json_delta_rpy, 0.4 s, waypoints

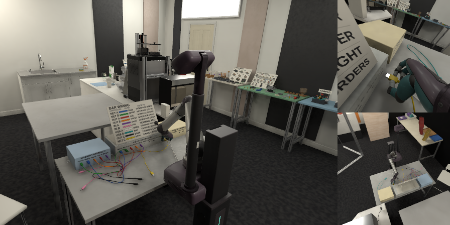R 640 -230 36, 38 0 -93, 7 -100 3, 4, tips 20 33 107, 19 60 108, 6 46 62, -10 43 55, -22 42 50. Base. Camera -656 796 901, 73 -59 -34, -62 -78 4

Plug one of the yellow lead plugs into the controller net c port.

{"arm": {"position": {"x": 15.5, "y": -1.2, "z": 1.0}, "rotation": {"roll": -1.2, "pitch": -0.3, "yaw": 1.1}, "grip": 0.00, "thumb": {"thumb_x": 0.9, "thumb_y": 11.5, "thumb_z": -5.3}, "index": {"index_x": 1.8, "index_y": -10.9, "index_z": -6.0}, "middle": {"middle_x": 0.0, "middle_y": 0.0, "middle_z": -0.1}, "ring": {"ring_x": -0.2, "ring_y": 0.2, "ring_z": 0.5}, "little": {"little_x": 0.3, "little_y": 0.0, "little_z": 0.0}}, "base": {"forward": 0.1, "left": 0.0, "turn_left": 0.0}}
